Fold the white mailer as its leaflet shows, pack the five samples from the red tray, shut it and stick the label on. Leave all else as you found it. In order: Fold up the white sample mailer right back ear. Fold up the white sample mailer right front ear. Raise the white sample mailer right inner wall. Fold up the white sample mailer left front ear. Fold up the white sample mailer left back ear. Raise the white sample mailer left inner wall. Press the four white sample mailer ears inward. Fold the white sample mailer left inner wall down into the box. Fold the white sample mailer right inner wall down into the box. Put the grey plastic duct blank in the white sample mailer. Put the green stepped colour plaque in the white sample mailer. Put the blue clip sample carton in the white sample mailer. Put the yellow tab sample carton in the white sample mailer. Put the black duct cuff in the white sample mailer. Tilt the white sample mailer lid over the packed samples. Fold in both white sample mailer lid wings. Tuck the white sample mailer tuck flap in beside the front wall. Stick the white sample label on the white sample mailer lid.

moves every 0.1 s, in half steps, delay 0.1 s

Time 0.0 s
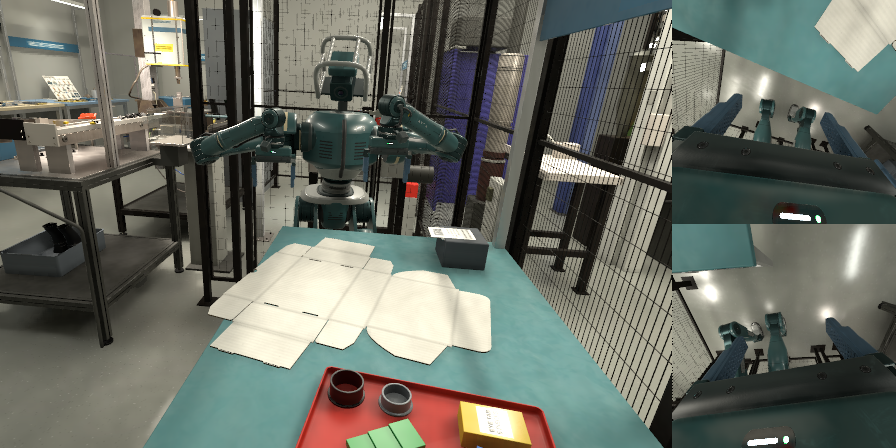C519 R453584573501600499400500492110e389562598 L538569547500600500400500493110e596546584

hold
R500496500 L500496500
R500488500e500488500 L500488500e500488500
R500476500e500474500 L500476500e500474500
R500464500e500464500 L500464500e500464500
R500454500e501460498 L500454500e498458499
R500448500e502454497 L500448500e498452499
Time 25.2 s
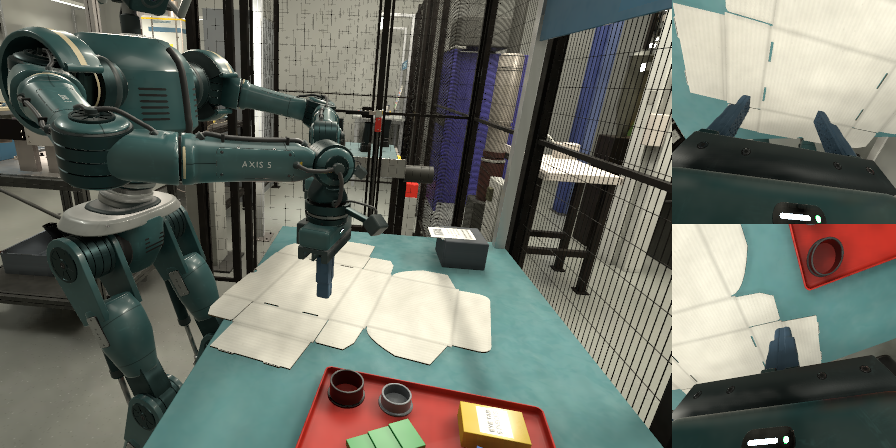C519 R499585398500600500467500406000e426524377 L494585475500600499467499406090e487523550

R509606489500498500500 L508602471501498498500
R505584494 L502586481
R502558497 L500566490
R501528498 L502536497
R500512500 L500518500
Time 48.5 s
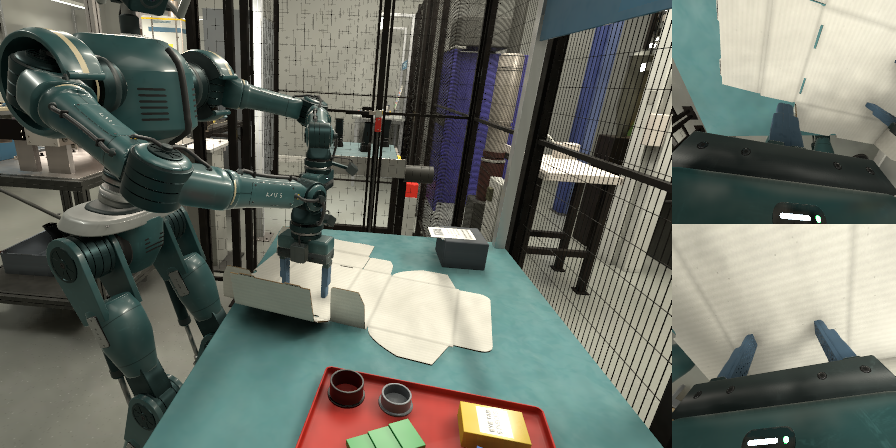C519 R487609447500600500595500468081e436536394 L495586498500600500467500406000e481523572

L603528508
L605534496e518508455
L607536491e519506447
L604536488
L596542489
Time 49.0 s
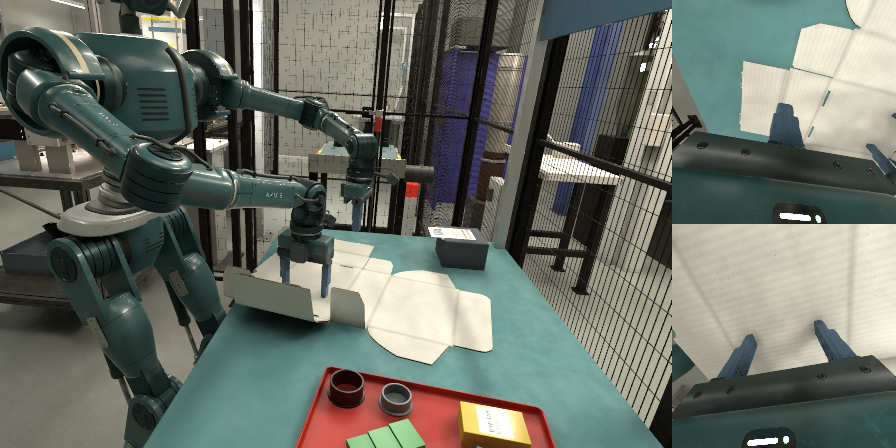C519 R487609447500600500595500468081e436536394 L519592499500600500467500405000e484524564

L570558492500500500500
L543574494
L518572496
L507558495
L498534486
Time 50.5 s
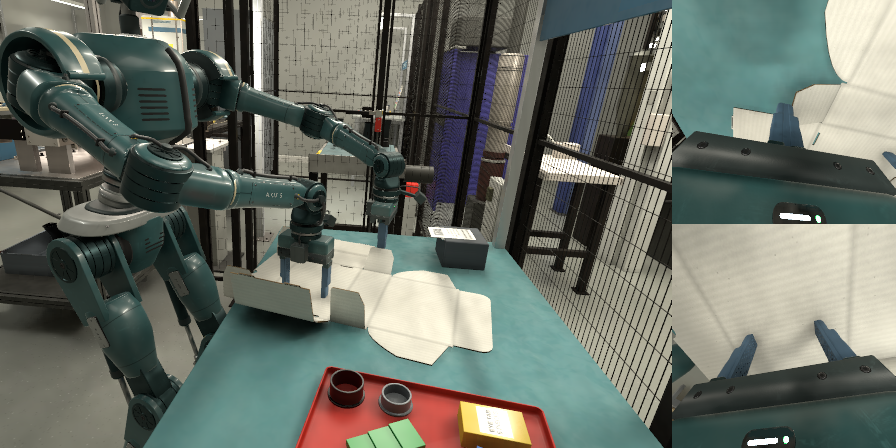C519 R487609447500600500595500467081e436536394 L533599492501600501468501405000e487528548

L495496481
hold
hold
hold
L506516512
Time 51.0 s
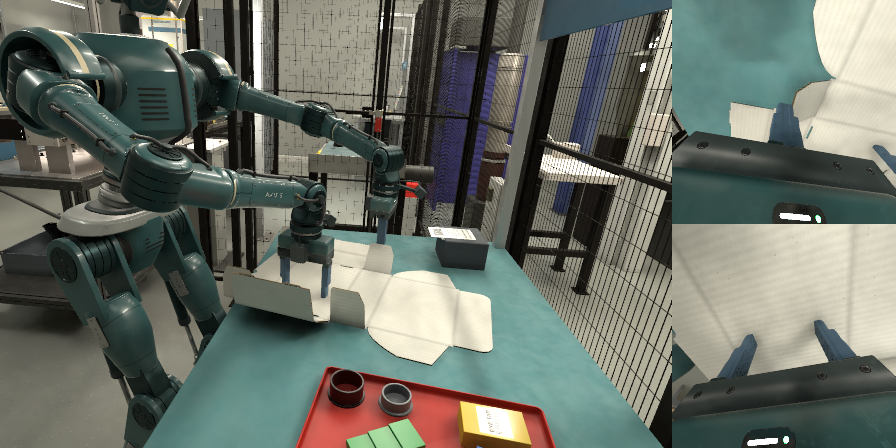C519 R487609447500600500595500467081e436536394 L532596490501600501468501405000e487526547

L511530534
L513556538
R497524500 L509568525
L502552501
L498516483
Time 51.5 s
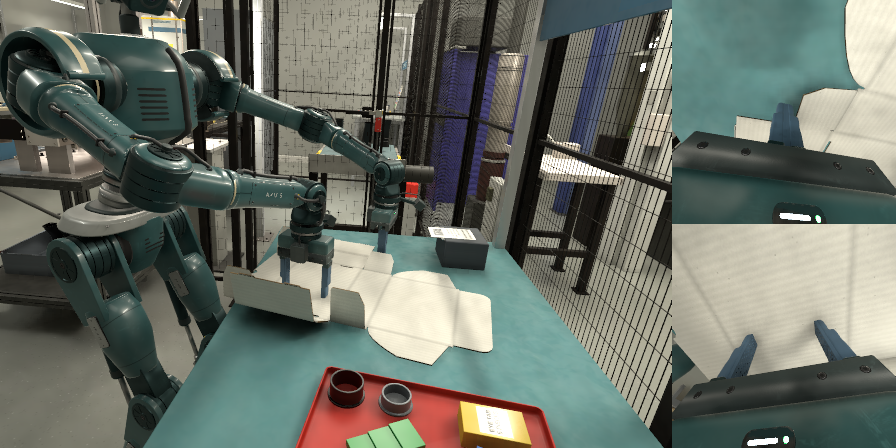C519 R487609447500600500595500467081e436536394 L534608496500600500467500405000e485532549

L496482473
L494460472
L490452464e510476490
L489456453e511476480
L484466439e508480471
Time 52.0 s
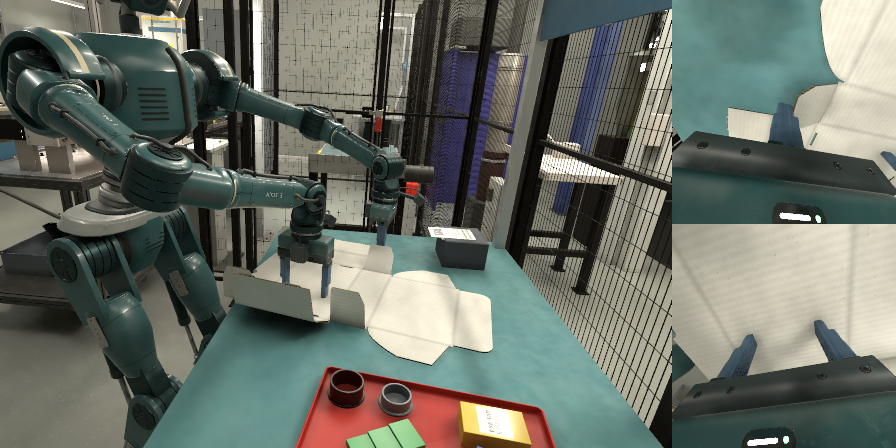C519 R487609447500600500595500467081e436536395 L532600490500600500468501405000e486529547

L479476427
L475494422
L477508420
L479532427
L481552437
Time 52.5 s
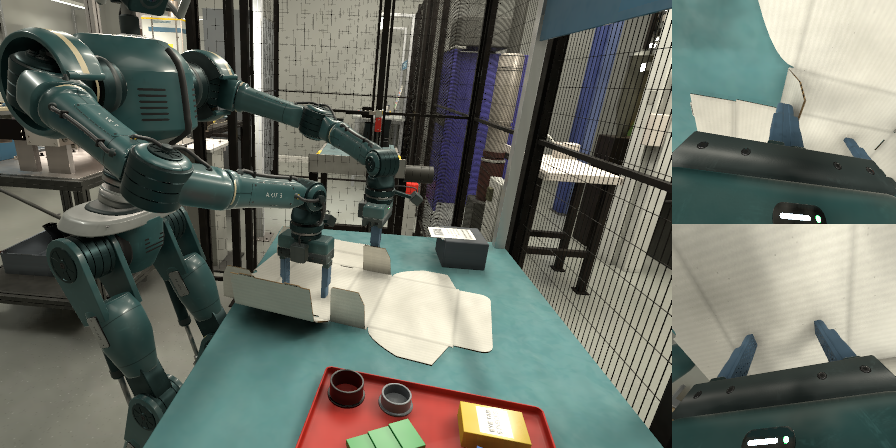C519 R487609447500600500595500467081e436536394 L526596472500600500467500405000e487527536

L486562456
L494556475
L499538489
L502508497
L503468500
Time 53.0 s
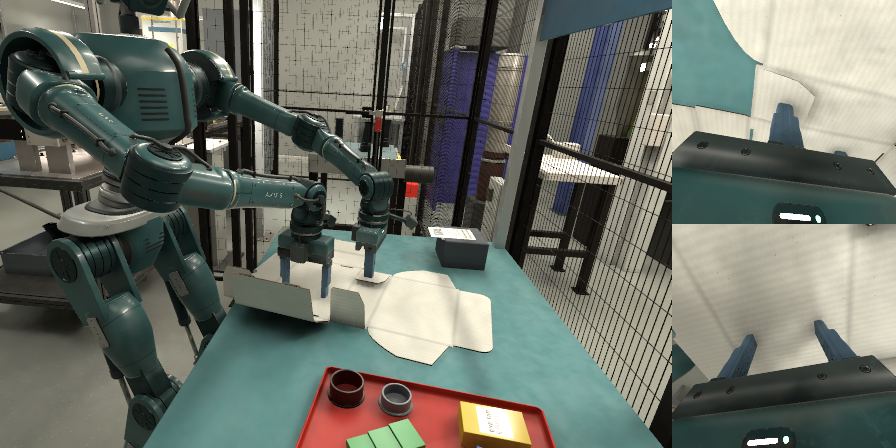C519 R487609447500600500595500467081e436536395 L523607464500600500467500405000e484533525

L505424504e518456529
L506398515
L502408530
L498440557
L496470586
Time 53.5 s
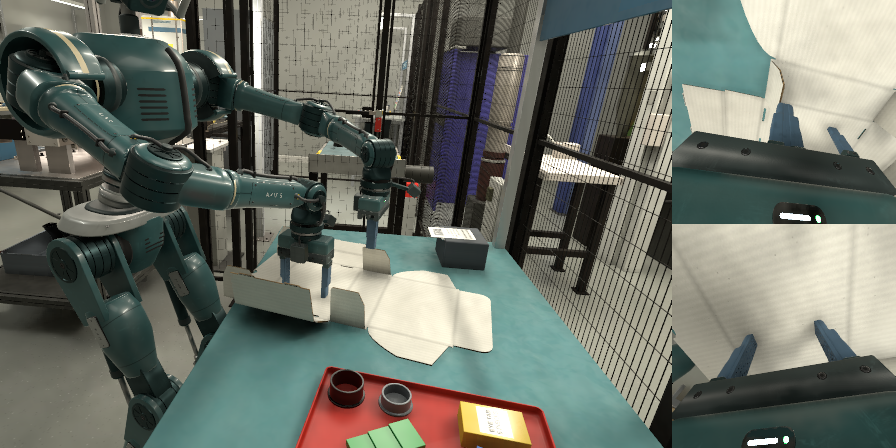C519 R487609447500600500595500467081e436536394 L523588468501600500467500406000e487524532

L492492606
L490502609e488492605
L489510611
L485518608
L482528606
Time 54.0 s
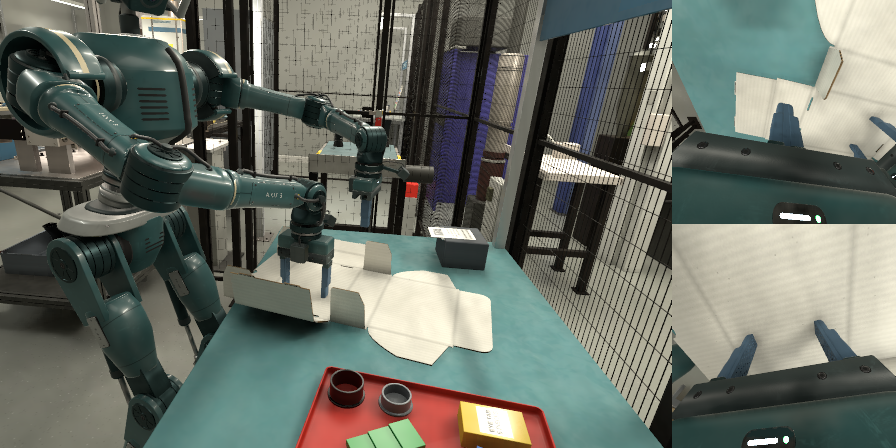C519 R487609447500600500595500467081e436536394 L520587498500600500467500405000e485522564

L479538606
L478542602
L480548596
L485564570e471506543
L491578544
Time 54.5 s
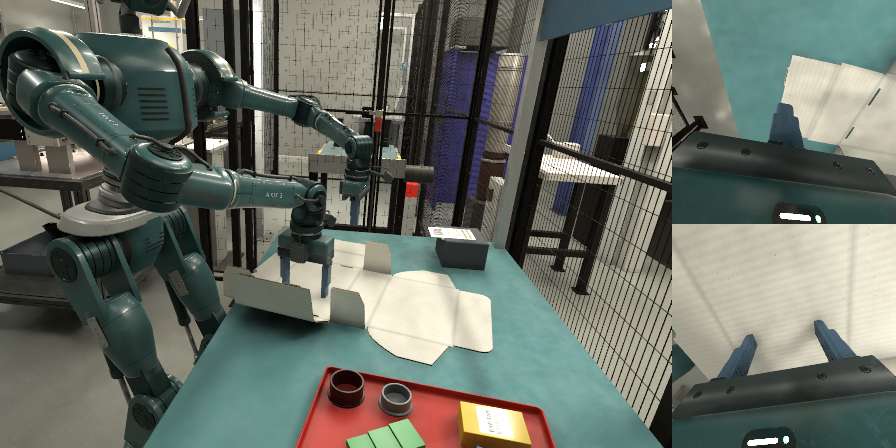C519 R487609447500600500595500467081e436536394 L516596521500600500467500405000e476523581

L498574519
L501558506
L498532486
L494512475
L496500473500502500500
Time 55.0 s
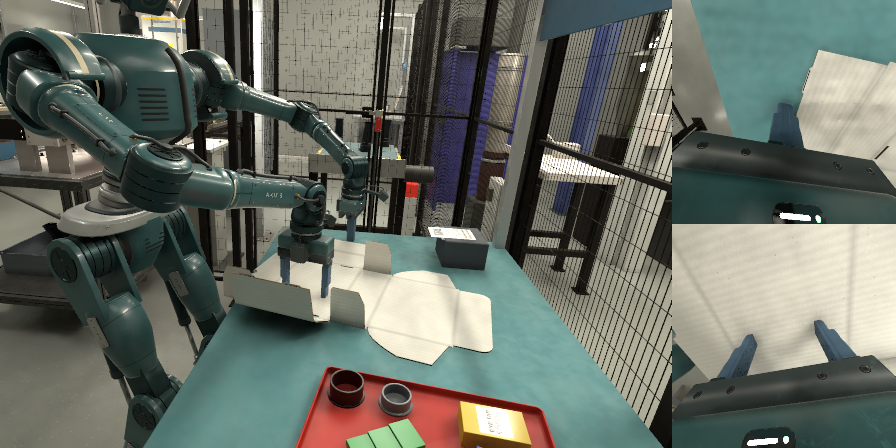C519 R487609447500600500595500467081e436536394 L515610524500600500468500405000e474527582

L496492482
L499480489
L497470485
L496464479
L496460473
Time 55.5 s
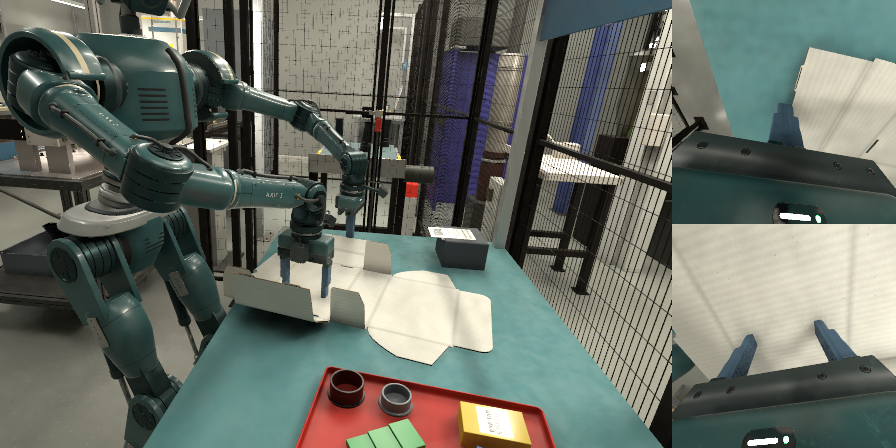C519 R487609447500600500595500467081e436536394 L514605522501600501467502405000e475527581

L493460467
L490464461
L490472458
L491480457
L493492467
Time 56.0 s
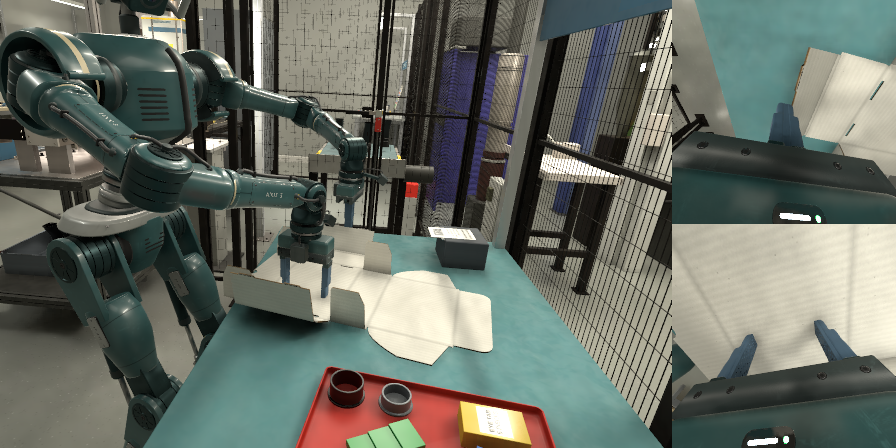C519 R487609447500600500595500467081e436536395 L512595516500600502467502405000e477524580

L496502476
hold
hold
hold
L510520529e490498515
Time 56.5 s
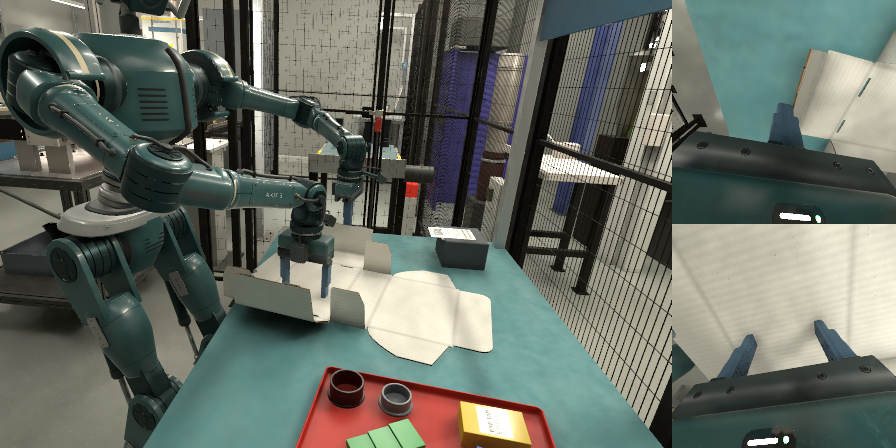C519 R487609447500600500595500467081e436536394 L511594514501600501467501406000e477524579

L518540558e482496529
L518566558
L512576533
L505554504
L498518483
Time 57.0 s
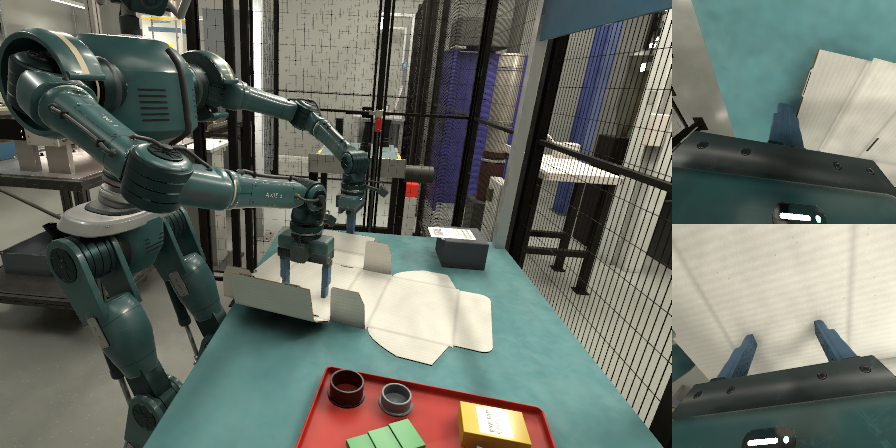C519 R487609447500600500595500467081e436536394 L514608523500600500467500406000e475527582

L494482472
L492464468
L489456456
L485456445
L483452441
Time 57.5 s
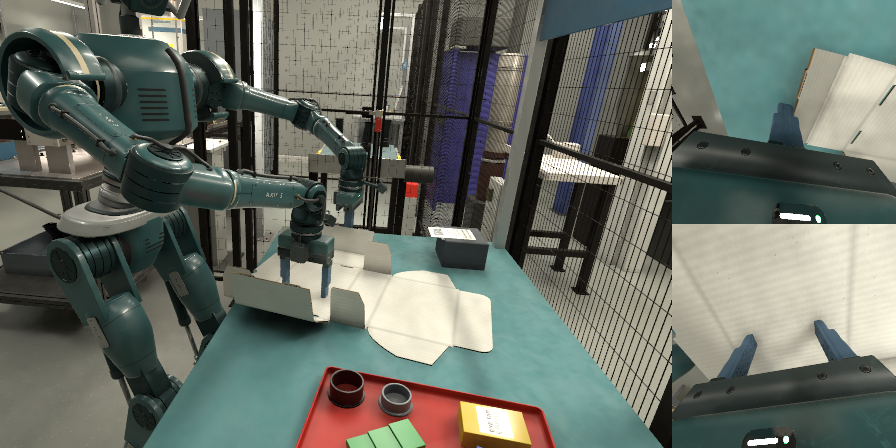C519 R487609447500600500595500467081e436536394 L511599515500600501467501406000e477525579

L483448438
L480444428
L475446409e531486445
L473466399e532494431
L471486398e528502426
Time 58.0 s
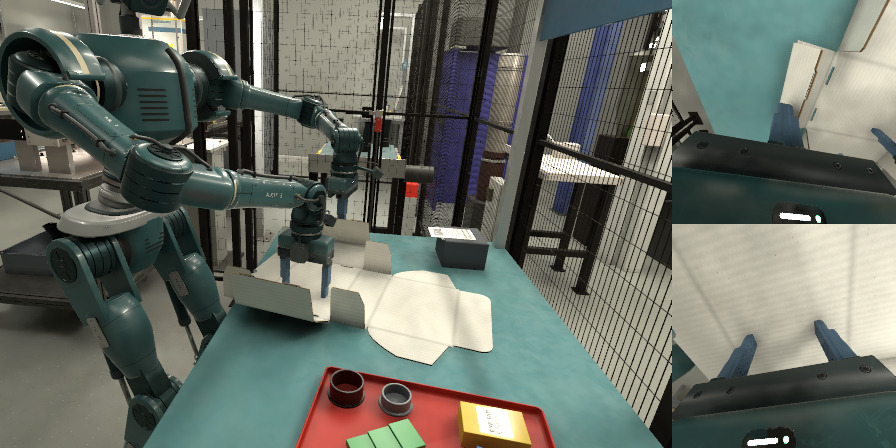C519 R487609447500600500595500467081e436536394 L505587496500600501467501406000e483523567

L473510405e521514425
L476526417e515518430
L485526448
L496510479
L503476502
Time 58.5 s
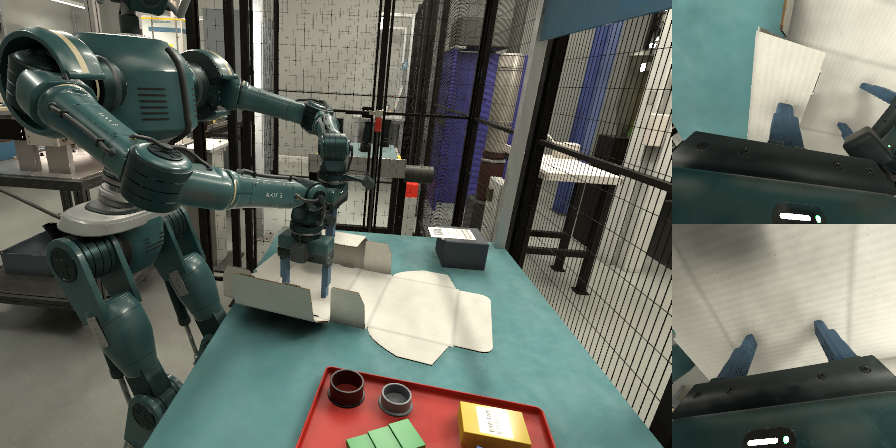C519 R487609447500600500595500467081e436536395 L499590479500600501467501406000e486526553

L507446511
L507428513
L500432513
L465468518
L426508523
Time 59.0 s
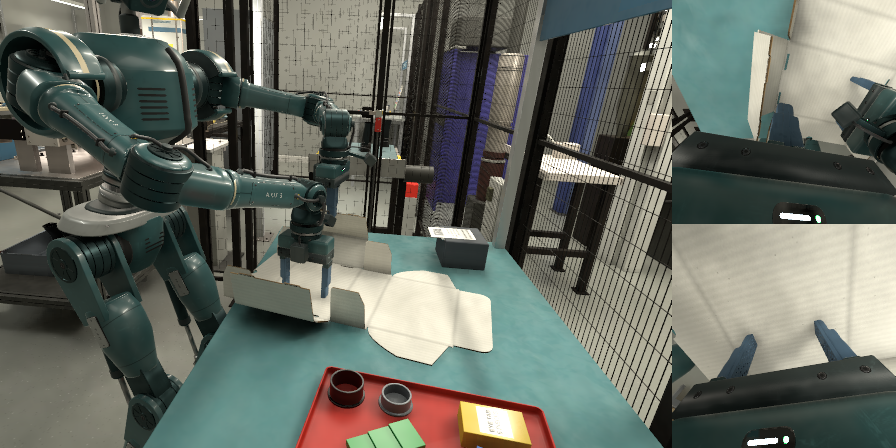C519 R487609447500600500595500467081e436536395 L497575483500600500467500406000e487520557

L405530524e490510533
R498520503 L402532524499500502500
R502500517 L402530524
R508480532 L400530526
R514478550 L398530526500500500500
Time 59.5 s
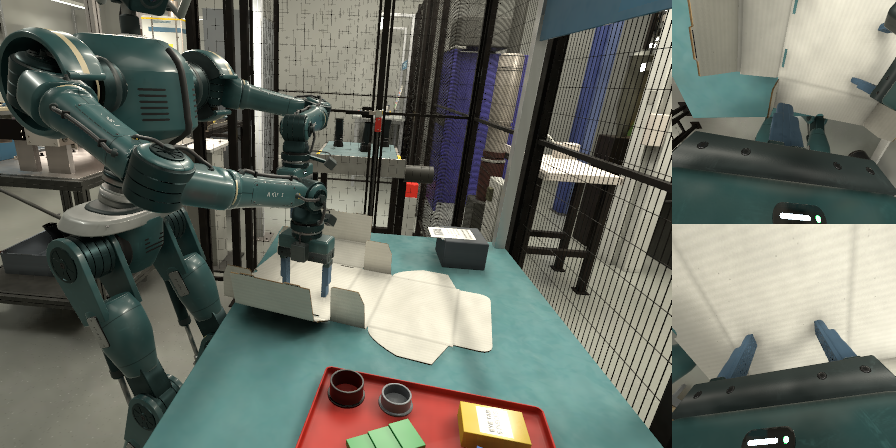C519 R488608450500600500595500468081e437536396 L472583490500600500467500406000e484524565

R516490551 L403526525
R511514537 L439518516
R508528516 L478508505
R502526501
R500514500
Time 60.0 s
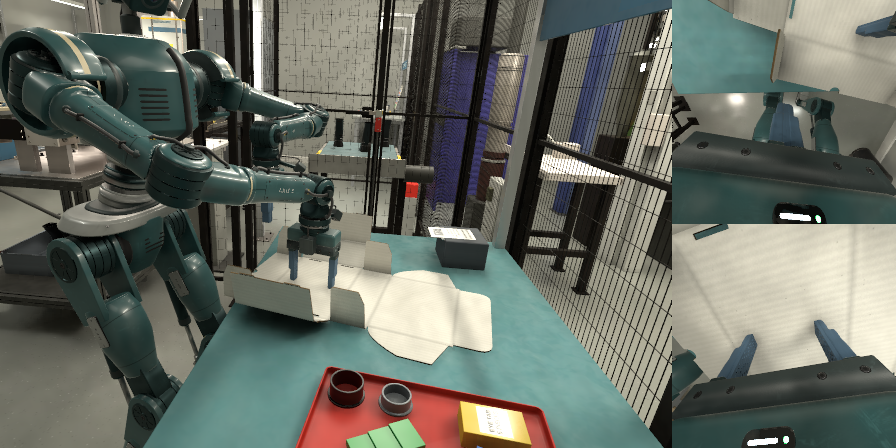C519 R491609458500600500594500467081e440537404 L458586494500600500467500406000e482528565

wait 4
L503502500
hold
hold
hold
R498518499 L506536512
R498524499 L511566522500498500500
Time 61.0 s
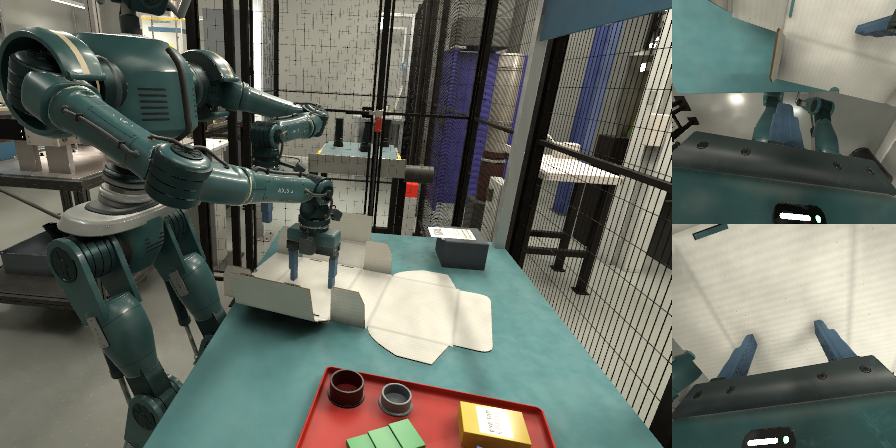C519 R491609458500600500594500467081e440537404 L458587494500600500467500406000e482529566

L521574519e485518522
L532554508
L540510498
L539470493
L550454486
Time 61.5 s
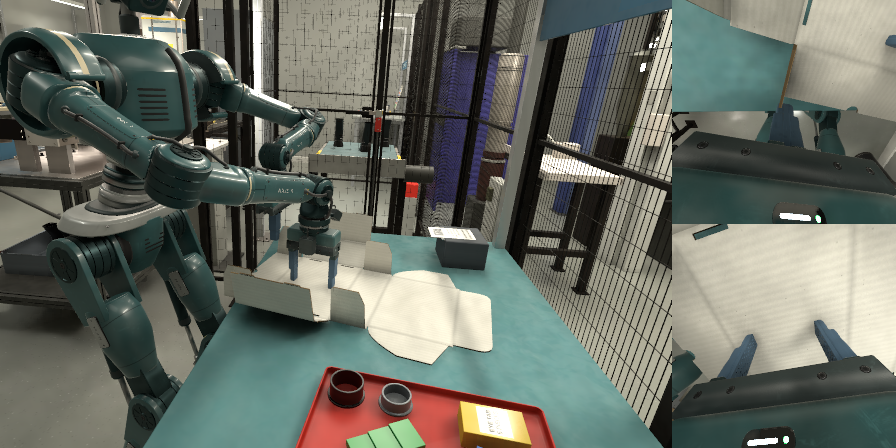C519 R491609458501600500594499467081e440537404 L464598496500600500467500405000e480530569

L558458482
L565468480
L567478479
L569492478
L570504479
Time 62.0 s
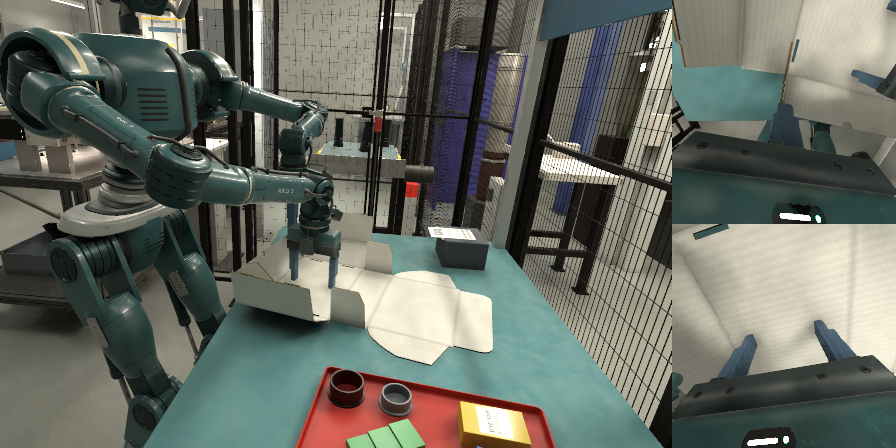C519 R491609458501600500594500467081e440537404 L478589492500600500468500405000e483526566

L566516481500500500500
L559522483
L537520489
L522508492
L542494485e509486482
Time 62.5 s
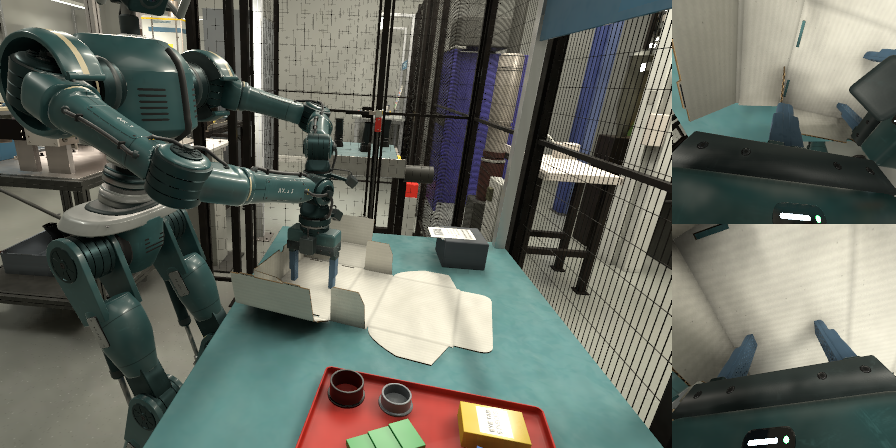C519 R491609458501600500594499467081e440537404 L490591488499600500467500405000e484527562

L575482473
L591472465
L593474464500500497500
L593480464498500493500
L593490464496500489500
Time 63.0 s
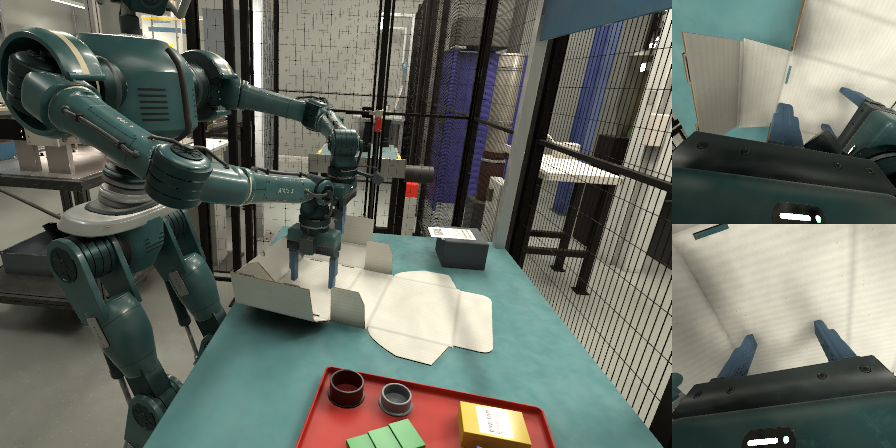C519 R491609458501600500594500467081e440537404 L509586480501600500468500405000e487523551

L595498461494500485500
L595504461494500482500
L595508461495500481500e503496441
L589514466495500483500e500498442
Re500504503 L570532479496500486500
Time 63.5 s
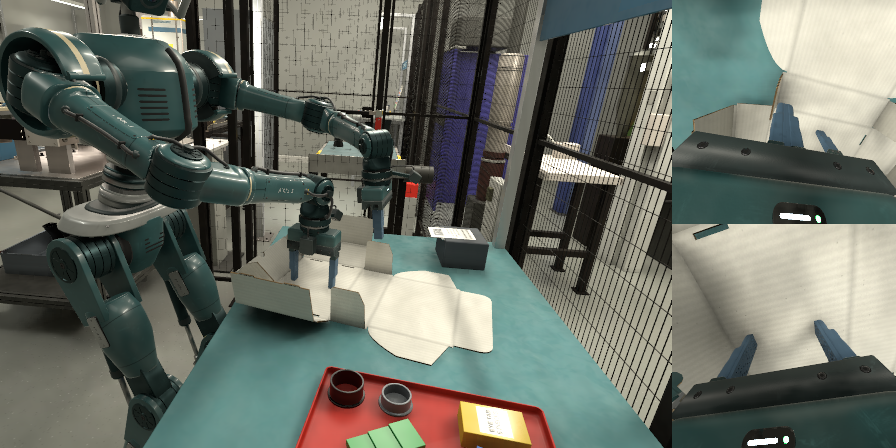C519 R491609458501600500594500467081e440537404 L533586470514599495468500405000e488522536

L547556499497500490500
L515570517
L489564524
L473520522
L461484517
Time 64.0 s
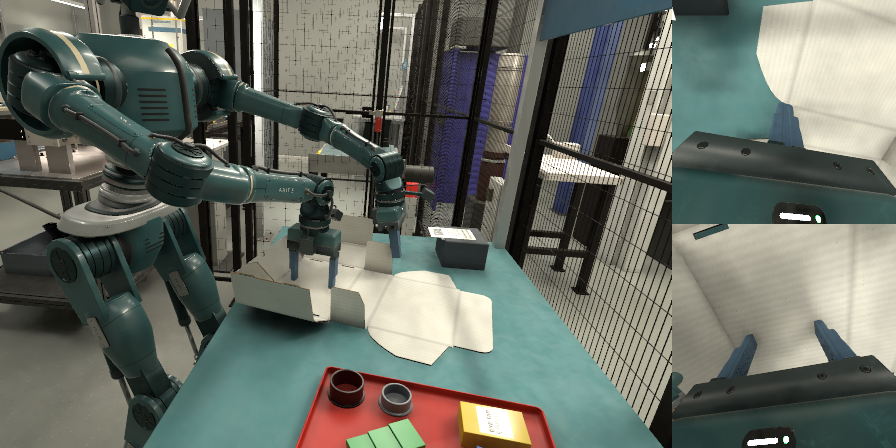C519 R491609458501600500594500467081e441536404 L540597471521597493468500405000e487528537

L449470516
L442470515
L437478519e500482548
L434486519
L433500521502500504500
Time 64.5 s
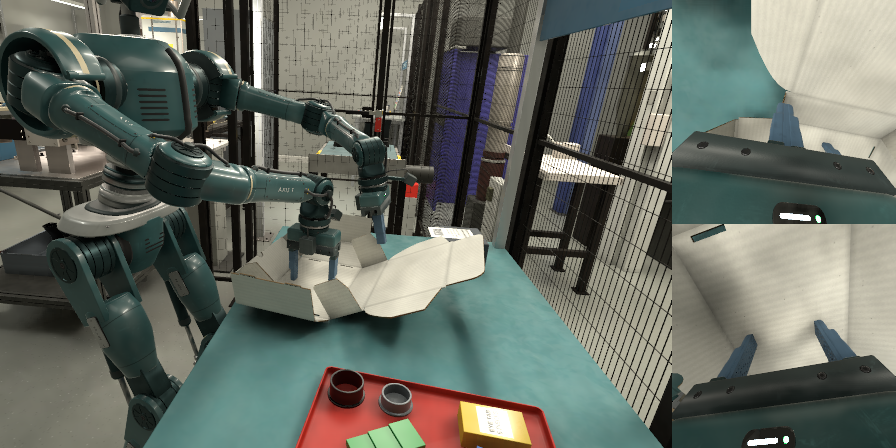C519 R491609458500600500595500467081e441536404 L529589475521597493468500405000e488524547

L433510521
L433524521
R497518498499500502494 L441532520
R491484495 L462528513
R478444493 L485520506500500503500
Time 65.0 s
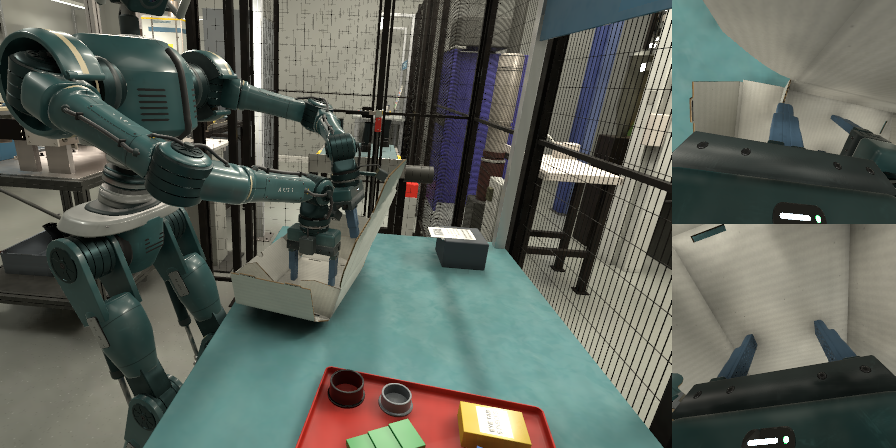C519 R491609458500600500595500467081e441536403 L512590480521598493468500405000e486525557

R458418485501500498504
R436420477
R424428470
R425434466500500503500e468464434
R430454452
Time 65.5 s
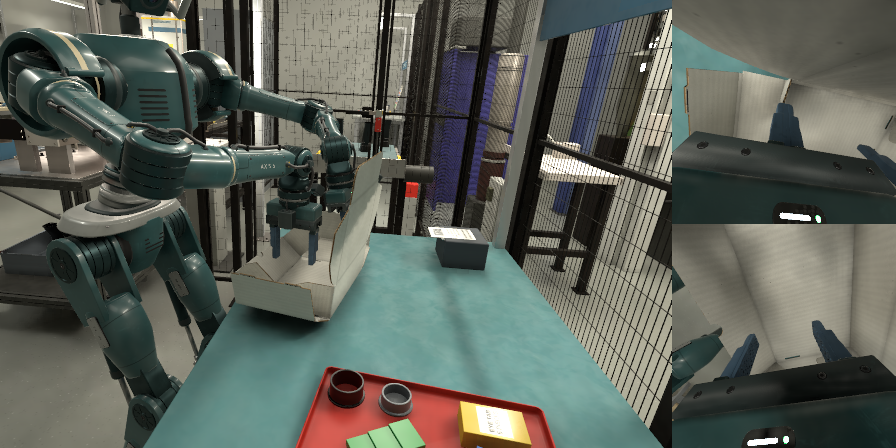C519 R476590453501600500595499467075e434528387 L511591481520598493468500405000e486525558

R439476439
R448500421
R459514414499500502494
R482520439
R506514474
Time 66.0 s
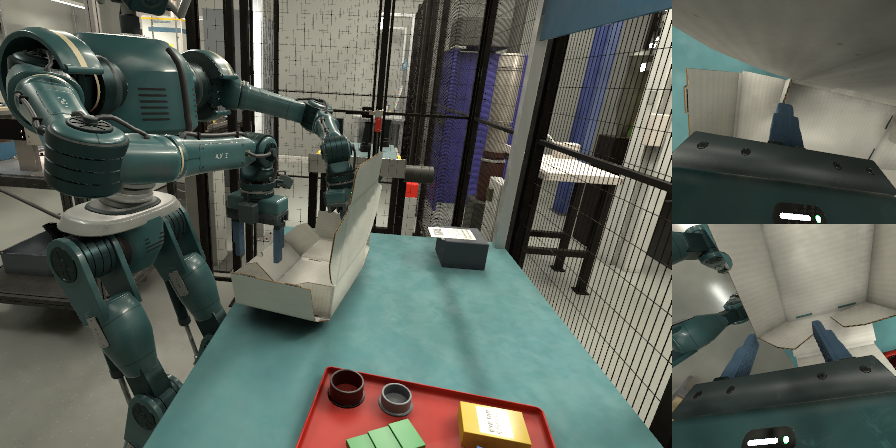C519 R463587437501600500594499467072e422526373 L511591481520598493468500405000e486525558

R520510491 L502510501
R525508494
R537502489
R551494484
R561498482500500500500
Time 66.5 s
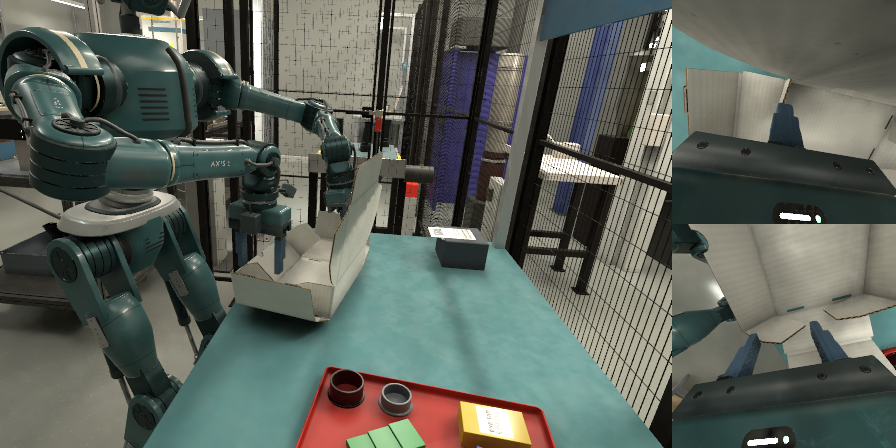C519 R469588432500600500595500467069e422525373 L511590480520598493467500405000e486525557

R558506482
R547512486
R537514489
R530516491
R525514491
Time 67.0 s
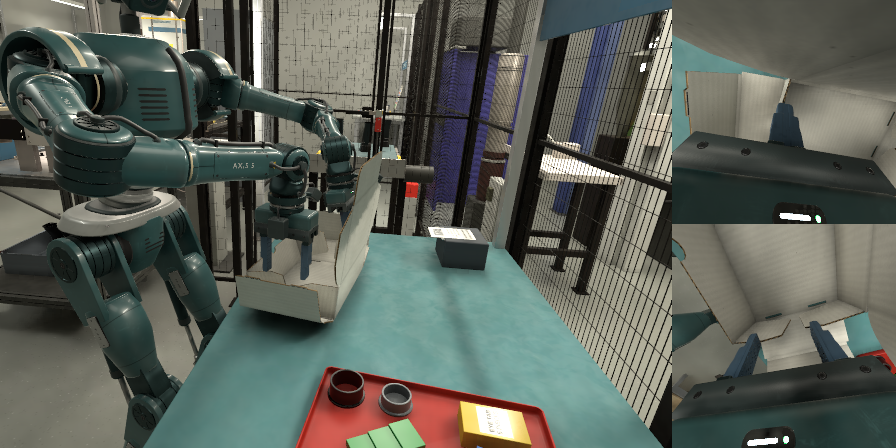C519 R480589428499600500595501468069e425526377 L511591480520598493467500405000e486525557

R517512495e506496505
R510508497
hold
hold
R504506498501500498490
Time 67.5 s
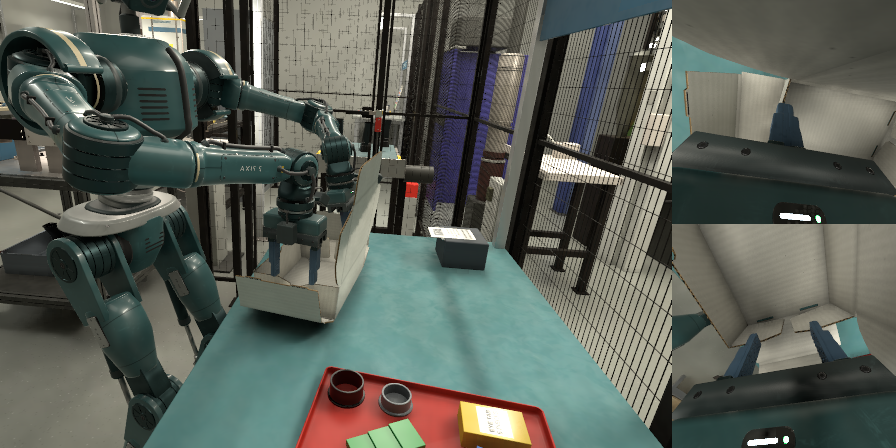C519 R483591427499600500595500468069e427525378 L511591480520598493467500405000e486525557

R504508498
R504510498
R504512498 L502502501
L500466503
L495428506
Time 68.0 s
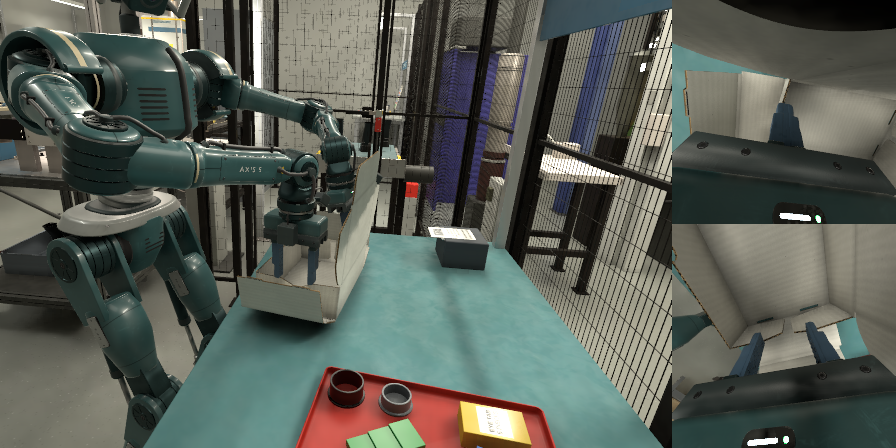C519 R484591427500600500595500468059e427526378 L511591481520598493467500405000e486525557

L477416523e498458534
L457434545500500503500e490460551
R498512499499500502500 L455458566502498507500
L463476583504498514500
L473492596505496519500
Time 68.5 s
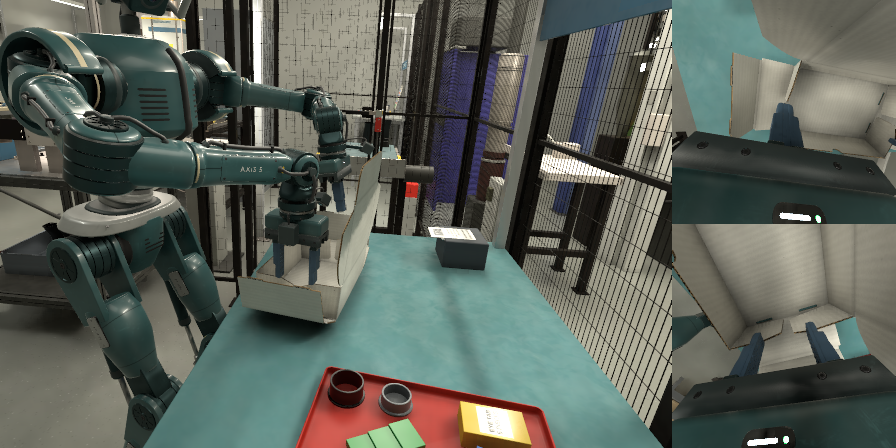C519 R484591427501600500595499468059e427526378 L504574490518598494468500405000e484516568

L481502605507494523500
L486516604508496522500
L489528591506498518500
L493558563504498511500
L496582530
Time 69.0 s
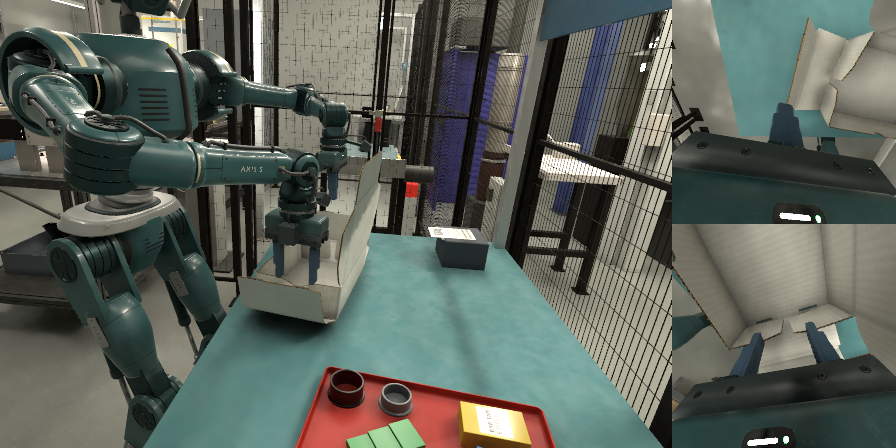C519 R484591427501600500595499468059e427526378 L500577517501600499471500404000e473516588

L494574485
L489548450e527520460
L485508432e533508452
L485478432500500500512e532500454
L484468436e528500456
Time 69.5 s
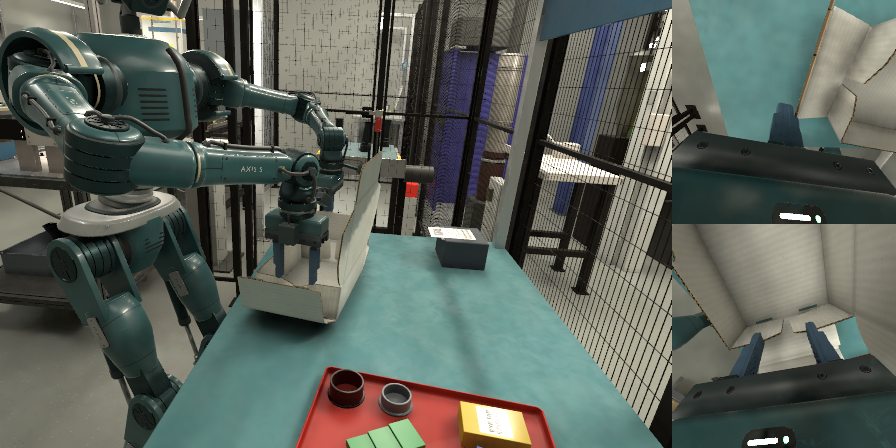C519 R484591427501600500595499468059e427525378 L497589510500600500471500404000e476521582

L483474438500500500524e527498453
L483484435
L484496436500500500520
L486508438
L488520444499500502515
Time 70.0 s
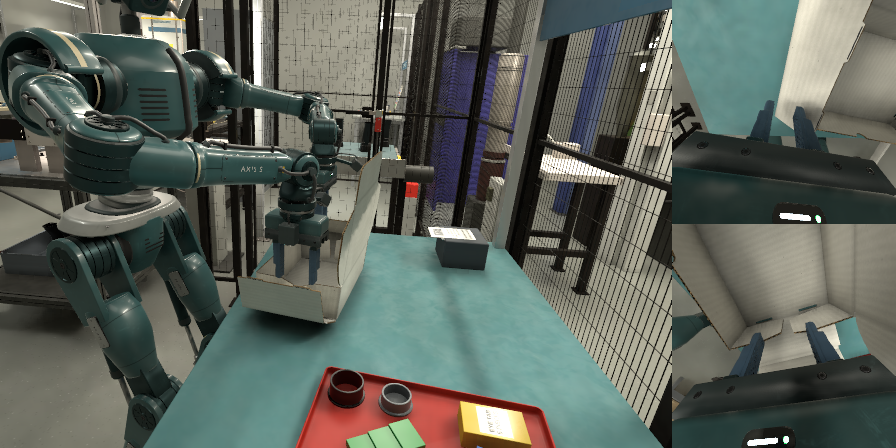C519 R484591427501600500595499468059e427526378 L492583494500600500471501404033e483521569

L489528456
L494532469500500503511
L496536482503500510500
L497538490505500522492
L499540494508500529500
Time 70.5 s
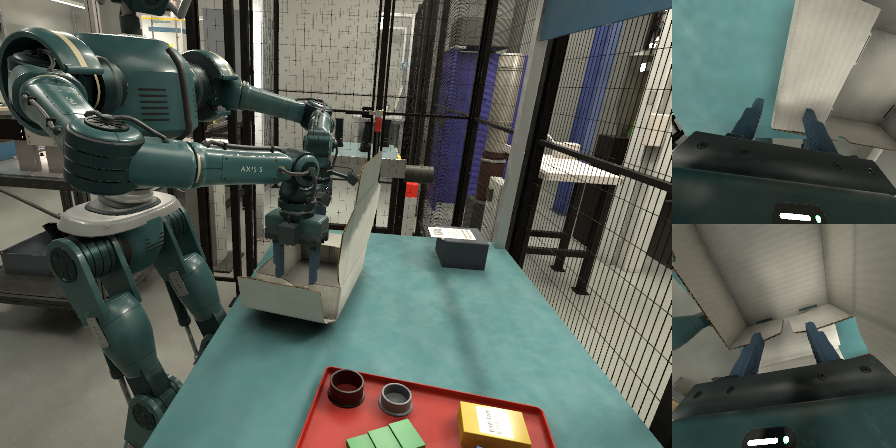C519 R484591427501600500595499468059e427526378 L489591484495600502472500404056e485527557

L498540496508500532482
L497538500508500532500
L498534503509500530489
L498528506508500529500
L493522505507500526490
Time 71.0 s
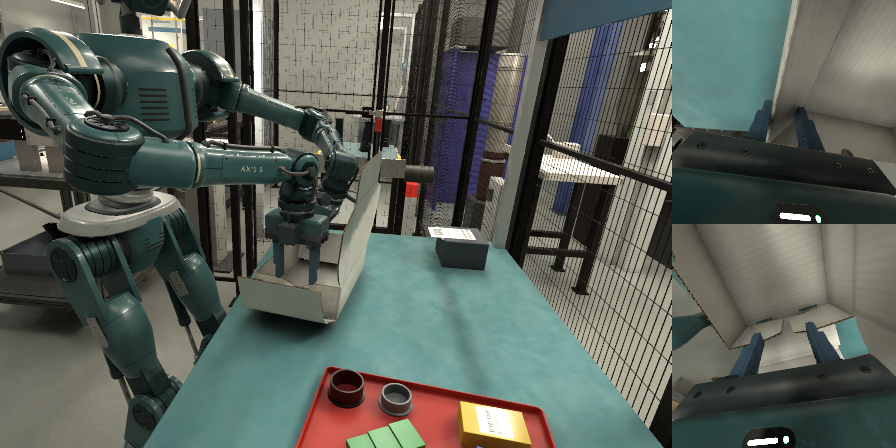C519 R485591427501600500595499468059e427526378 L489599484468594509472500404029e485532549

L493522509505502522500
L488522511504502518490
L490524513506502512490e498506493
L488526511504500508491
L493528509
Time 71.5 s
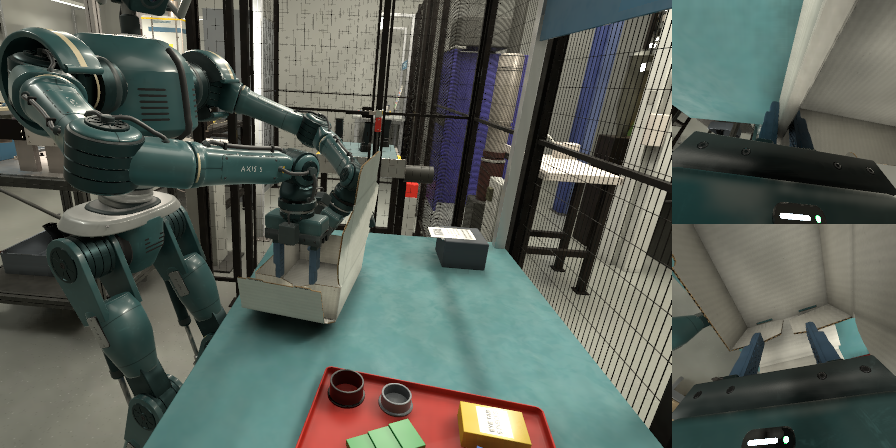C519 R484591427501600500595499468059e427526378 L488601486455588513472499404012e485533547

L489536507503502502500
L491536505
L492536504
L491538505
L491542505
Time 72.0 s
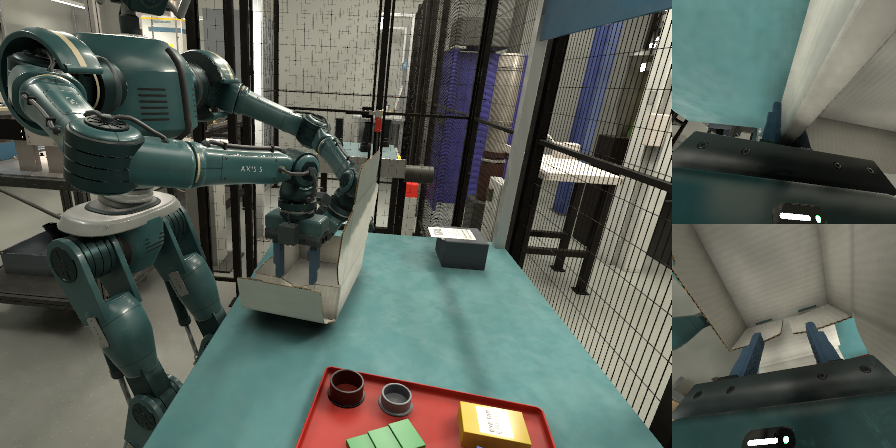C519 R484591427501600500595499468059e427526378 L488604486455588512472499404010e484535546

L488542506
L488544506
hold
L485540506
L484540508
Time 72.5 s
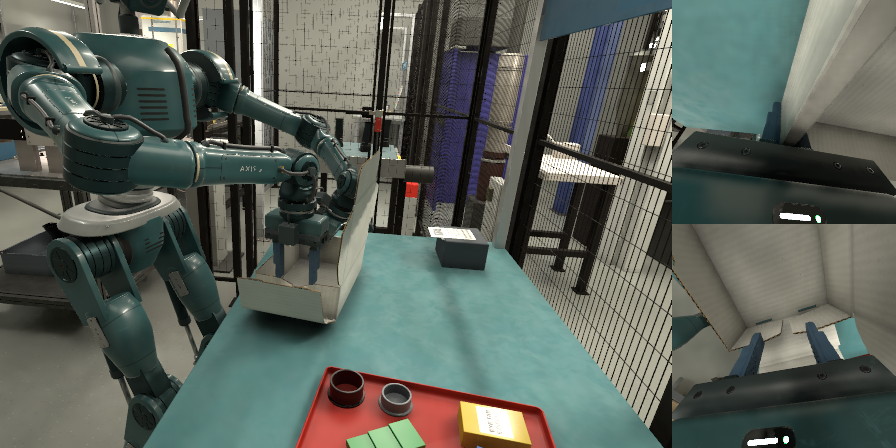C519 R484591427501600500595499468059e427526378 L489606486459591511472500404010e484535547

hold
hold
L484536508505502517496
L485520506505502517509
L487504507
L488500506
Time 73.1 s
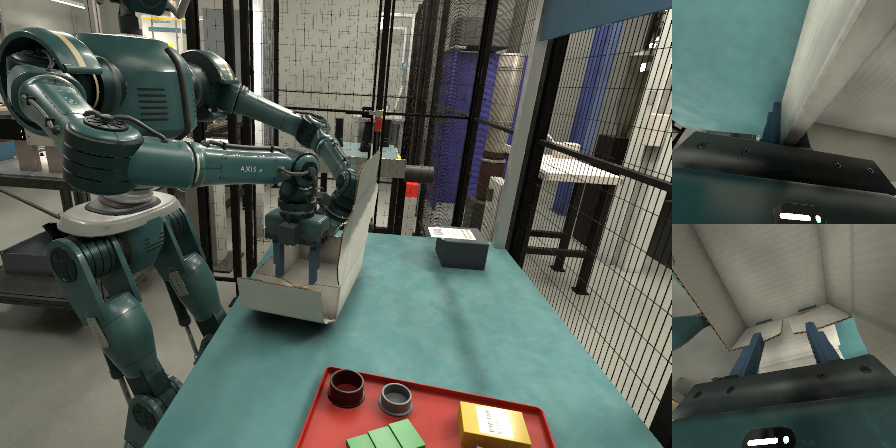C519 R484591427501600500595499468059e427526378 L489606486460591511472500404009e484535547

L489502504
L492504504
hold
hold
R498468496
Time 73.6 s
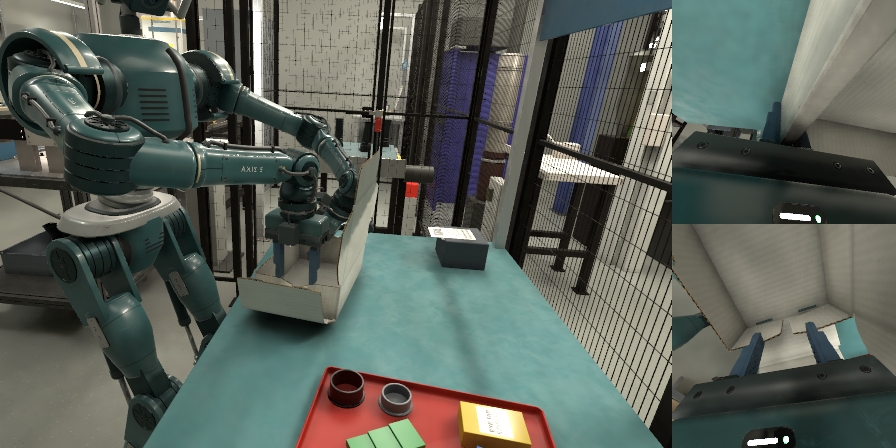C519 R484591427501600500595499468059e427526378 L488605486455589512473499404010e484535547

R497426490502500501460
R499410476500504500460
R493430461500508500460
R491456460500518500460
R488478467502528501460
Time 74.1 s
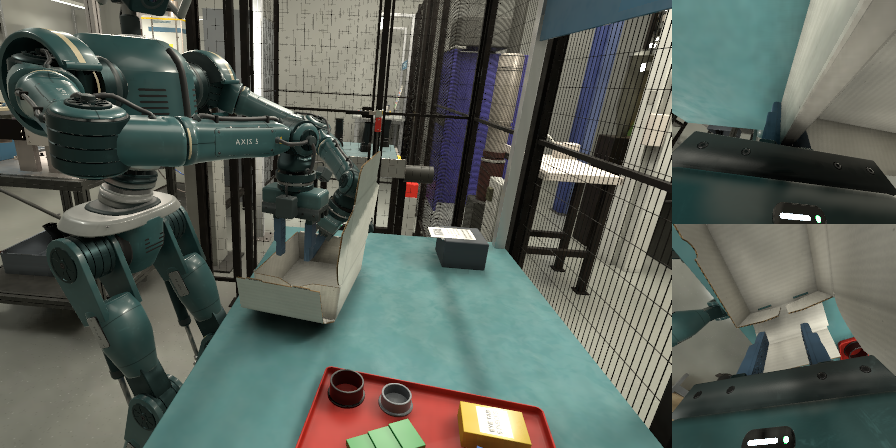C519 R483576422500600500594500465041e425519374 L488605487455589512472499404010e484535547

R488490473499534502467
R487496474499536502500
R489500478500536500500e481496485
R489500478500536500500e481494485
R488500480500538500500e484494488
